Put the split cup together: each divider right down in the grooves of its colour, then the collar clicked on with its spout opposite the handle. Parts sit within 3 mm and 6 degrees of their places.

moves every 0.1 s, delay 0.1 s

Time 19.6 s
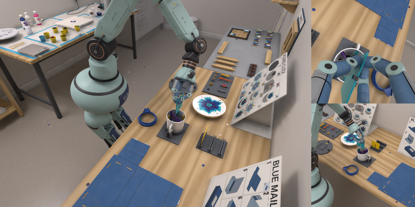C541 R525637415470575441412501547000t500491646i505503646m495503646e485527468

R492510487501499501500
R492512488501498501500
R496511493
R499510497
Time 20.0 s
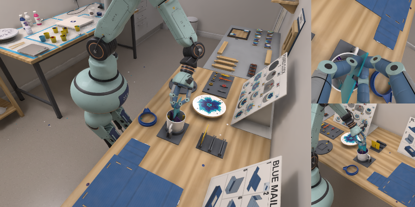C541 R523641411470575442411499545000t500491646i505503646m495503646e485528466

R500510500
R500512500
R500515500
R500520500
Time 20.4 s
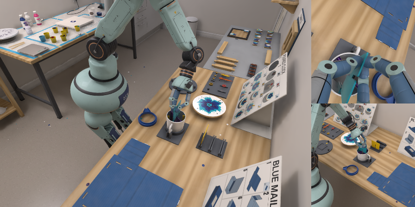C541 R523646411470575442411499545000t500491646i505503646m495503646e488530465

R500523500
R500523500
R500519500
R500511500
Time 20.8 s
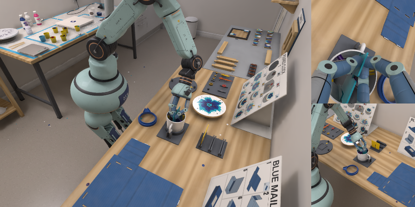C541 R523656411469575442411499546000t500491646i505503646m495503646e494535463

hold
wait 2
Rt500513494i485491490m515491490
R501499500t500504498i495497497m505497497
Rt500499500i501500500m499500500
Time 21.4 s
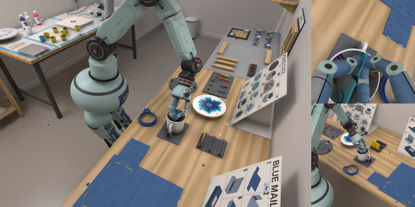C541 R522657411470575442411499545000t500490646i506503646m495504646e495537462

R500497501t500497500i503501500m497501500
R500492501t500495499i504502499m496502499
R500487499500501500500t500491499i508504500m491505500
R503482496501509499500i508504501m491505501
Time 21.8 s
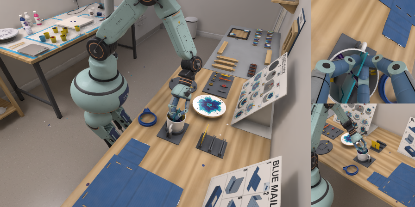C541 R523656411470575442411499545004t500487647i508505646m493505646e494536463

R506480494503518498500t500497501m493503501
R509486491504527498500
R512494488505534497500
R513499487504537496500i501501500
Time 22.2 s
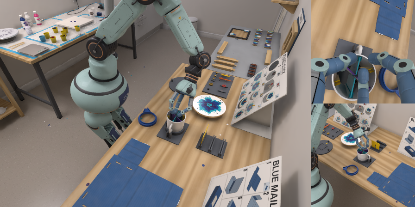C541 R525648409458578454425499566021t500481647i516509647m484509646e493536460

R512500487503538496500
R511500488503538497500
R511500487502538497500
R511501487501537497500
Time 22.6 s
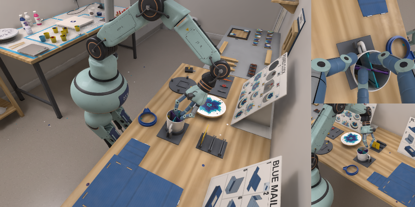C541 R530648404445583487474497596022t500481647i516510647m484509646e500548448

R511501487500538498500
R510500488500537499500
R510500488500537499500
R510501488501538500500
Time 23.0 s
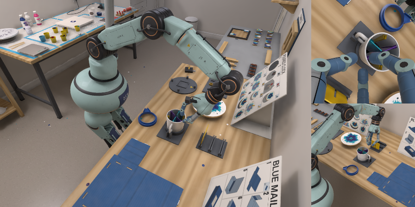C541 R535648400449584519530497595022t500481647i517510647m484509646e501561435

R510501488501538501500
R510501488502537502500
R509501488503537502500
R509501488504538502500
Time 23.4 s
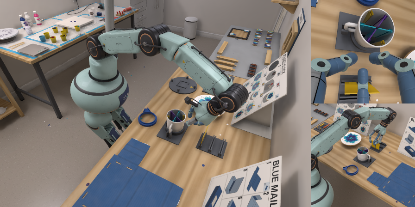C541 R541648396466583544577497563022t500481647i517510647m484509646e499573424

R509501489505537501500
R509501489505538501500
R509501489506538501500
R508501490506537500500
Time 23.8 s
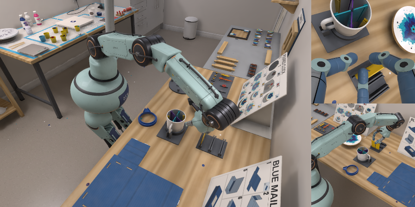C541 R546648391494579561599498511022t500481647i517510647m484509646e493577416

R508501491506534499500
R506500494505528498500
R504500496503519498500
R502500498501510499500
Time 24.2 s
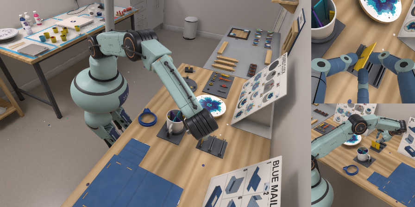C541 R550648387526573563592500462022t500481647i517510647m484509646e486569414

R500501499
hold
hold
R506506505
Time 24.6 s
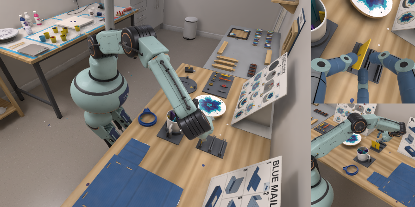C541 R551648387533572562589499454022t500481647i517510647m484509646e485567414

R513513509
R518519512
R519521514500500501500
R515521515
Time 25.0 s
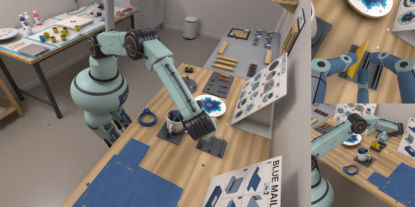C541 R557654391532572562589500454022t500481647i517510647m484509646e488570415

R510520514
R506516512
R503512510
R501507506
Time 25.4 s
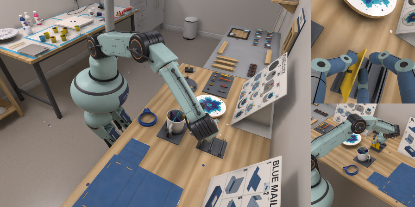C541 R561662397532572562589500454022t500481647i517510647m484509646e492573416

hold
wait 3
Rt500506500i495497500m504498500
hold
Rt500506500m504498500
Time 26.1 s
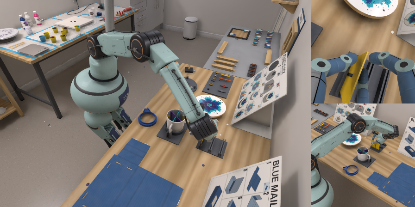C541 R561663398532572562589500454022t500481647i516510647m484509646e492573417

Rt500506500i495497500m504498500
Rt500506500i495497500m504498500
Rt500506500i495497500m504498500
Rt500501499i494496499m504497500
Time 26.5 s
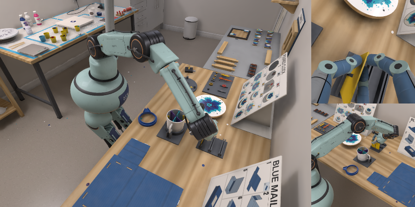C541 R561663398532572562589500454008t500490647i510506647m489506647e492573417

Rt500502499m501499500
Rt500514492i485490490m513492491
Rt500525485i475484479m525485480
Rt500532477i469480468m532481470
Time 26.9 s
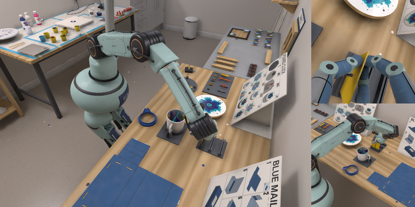C541 R561663398532572562589500454004t500490648i507505648m491506647e492573417

Rt500530479i470479470m530481472
hold
Rt500528480i471479471
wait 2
R501489500t500526483i475480476m525482477
R500476500t500524485i478481479m523483480
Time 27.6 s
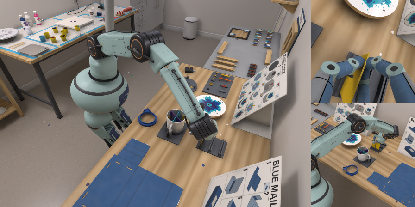C541 R561663398532572562589500454000t500493646i504505646m494505645e492573417

R500463500t500522486i480482481m521484482
R499455501t500521487i481482483m519485484
R495450503500503500500t500521487i482483484m518485485
R490451505500507500500t500520488i483483485
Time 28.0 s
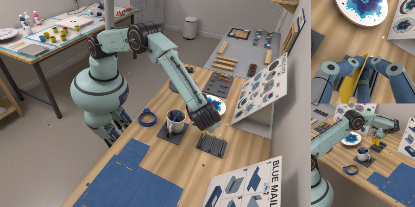C541 R561648398532572561589500454000t500492647i504505646m494505645e490564420

R479469511500516500500i484483485m517486486
R469490517500525500500
R463501520500529499500t500520488i485484486m516486487
R462504520501529500500
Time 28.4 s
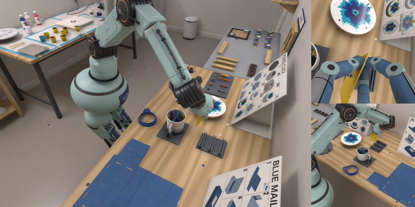C541 R554634401543572554578500438000t500492647i505505646m494504645e480542429

R463505520501529501500t500519488m515486487
R464505521500529501500
R465504521500528501500
R467504519500526500500i486484487m515486488
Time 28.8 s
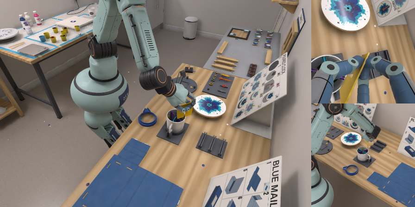C541 R537636409565572526538499407000t500492647i505504646m494504645e467525443

R474504515500521500500i487483487m518489487
R483503510501514501500
R492502505501507501500
hold
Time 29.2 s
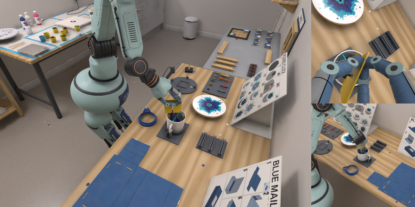C541 R525637415569572504506500400000t500492647i505504646m494504645e460518454

Rt500519489i481488485
hold
R502500500
R510503497501499501500
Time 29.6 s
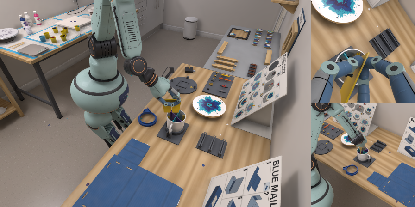C541 R525637415569572503505500400000t500492647i505505646m494504645e460518454

R518507495502498501500
R515511496502498501500
R508512498
R502511499500499500500
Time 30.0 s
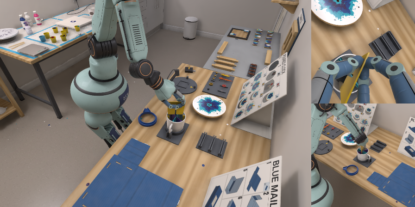C541 R530640414568573507507503400000t500492647i505505646m494504645e464521451

R500512500
R500517500
R501523500
R500525500
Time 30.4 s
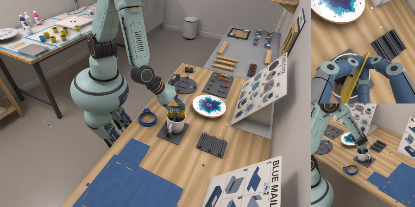C541 R531647414568573507508503400000t500492647i505505646m494505645e467524446

R500522500
R500513500
R500504500
hold
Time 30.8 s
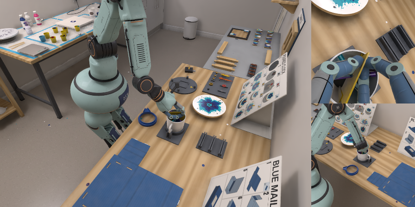C541 R531655414568573507508503400000t500492647i505505646m494505645e472529440

hold
R500499500t500510495i490493493m509494494
Rt500499500i499500500m501500500
R500498500t500498500i502501500m498501500
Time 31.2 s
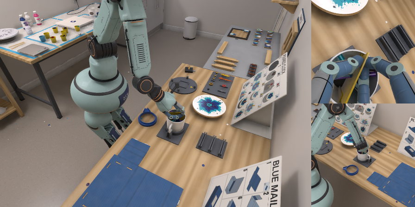C541 R531655413568573507508503400000t500491647i505505646m494505645e472529440

R500497500t500496500i504502500m497502500
R500493500t500490499i509504500m491505500
R499487500t500480498i519510500m481510501
R497476501500502501500t500470499i528515500m471515501
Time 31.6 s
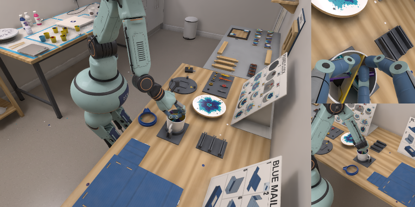C541 R531653413568573507508503400013t500484647i511508646m488508645e471528441

R493470504501505504500t500467500i534518500m466519501
R482480510504512512500t500468500i531517500m470517500
R472495515506518520500i521511500
R472504514506519520500
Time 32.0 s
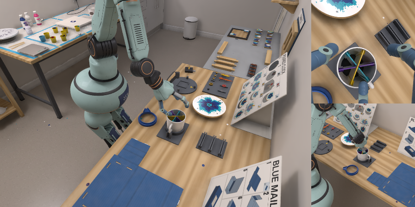C541 R525644416559581502494507400093t500445647i546527647m453528647e463520453

R475506511505517518500
R478506510505515516500
R482505509504513514500
R483506508504512513500
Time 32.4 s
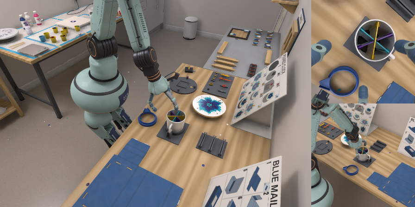C541 R513646421536593497468509406107t500438646i553530647m447531647e460516462

R482506508504512513500
R480509509504514514500
R478515509504515515500
R477527509504514514500
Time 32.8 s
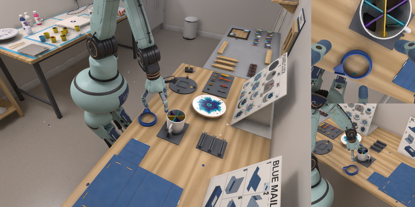C541 R504650425516599497449505414107t500438646i553531647m447531646e460516464

R477537508504512512500
R484535505503507508500
R491526502501503504500
R495514501
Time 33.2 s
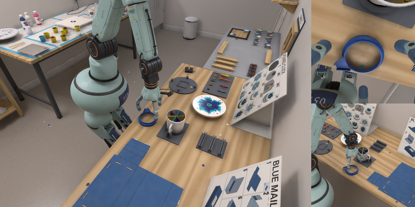C541 R496664428500600500436500423107t500438646i553531647m447531646e469521456

hold
R500500500
hold
R499501500
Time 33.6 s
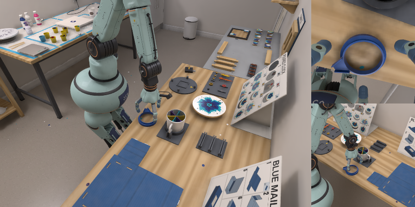C541 R495667428499600500436500423107t500438646i553531647m447531646e472523454

R492507502500501499500
R486515503
R489520502
R496522501
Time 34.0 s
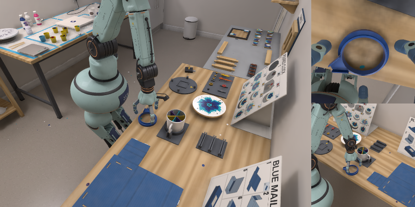C541 R491671429500600500435500424107t500438646i553531647m447531646e473525451

R499518500
R500512500
R500506500
hold
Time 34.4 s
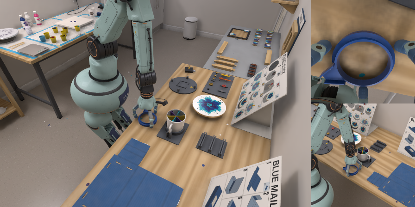C541 R490678429500600500435500424107t500438646i553531647m447531646e478530446

hold
hold
Rt500508500i496498500m504497500
hold
Ri496498500m505497500
